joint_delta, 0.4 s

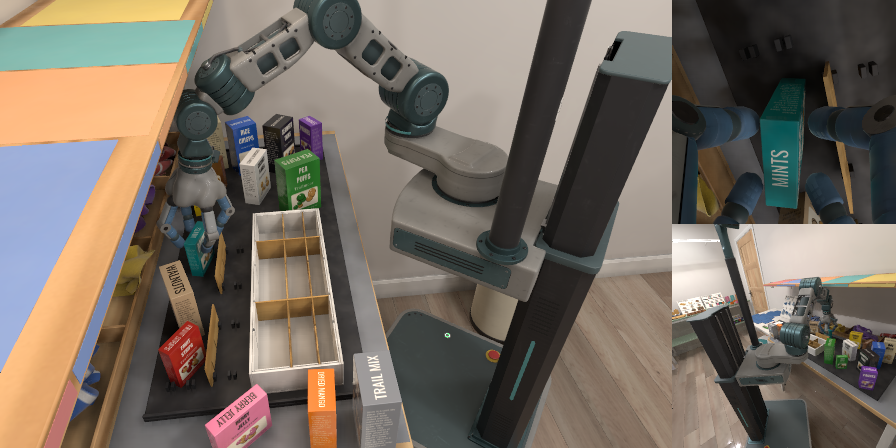R joints 11 -71 41 83 2 47 -101, 484 388 89, 10 12 -99, -93 36 -5, 55, tips 0 -37 157, 37 0 157, 0 37 158, -37 0 157. Torso joints 591. Base. Camera -158 868 704, 42 -66 -62, -85 -53 -1

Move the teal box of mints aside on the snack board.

R501500500500500498499492t500504500i495500500m500495500r505500500 B500500500
